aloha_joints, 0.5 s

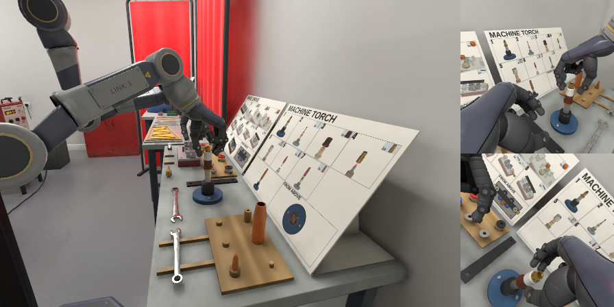R joints 9 24 -38 95 7 -78 15, 510 -37 144, -1 1 -100, 95 30 0, 30, tips 15 24 124, 24 69 125, 6 70 125, -10 40 66, -21 39 60. L joints 16 13 0 88 59 -83 -27, 479 111 151, -12 -66 -74, -90 39 -20, 25, tips 15 -27 124, 23 -67 126, 6 -67 126, -10 -40 66, -21 -40 59. Torso joints 754. Base. Camera 432 -605 328, 23 92 -32, 97 -23 4
[0.276, 0.227, -0.007, 1.535, 1.033, -1.440, -0.468, 0.26, 0.015, -0.027, 0.124, 0.023, -0.067, 0.126, 0.006, -0.067, 0.126, -0.010, -0.040, 0.066, -0.021, -0.040, 0.059, 0.153, 0.420, -0.666, 1.662, 0.116, -1.361, 0.264, 0.32, 0.015, 0.024, 0.124, 0.024, 0.069, 0.125, 0.006, 0.070, 0.125, -0.010, 0.040, 0.066, -0.021, 0.039, 0.060, 0.754, 0.000, 0.000, 0.000]

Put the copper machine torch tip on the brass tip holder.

[0.276, 0.227, -0.007, 1.536, 1.033, -1.440, -0.468, 0.26, 0.014, -0.026, 0.124, 0.023, -0.067, 0.126, 0.006, -0.067, 0.126, -0.010, -0.040, 0.066, -0.021, -0.040, 0.059, 0.135, 0.493, -0.641, 1.716, 0.153, -1.477, 0.276, 0.32, 0.015, 0.024, 0.124, 0.024, 0.069, 0.125, 0.006, 0.070, 0.125, -0.010, 0.040, 0.066, -0.021, 0.039, 0.059, 0.754, 0.000, 0.000, 0.000]
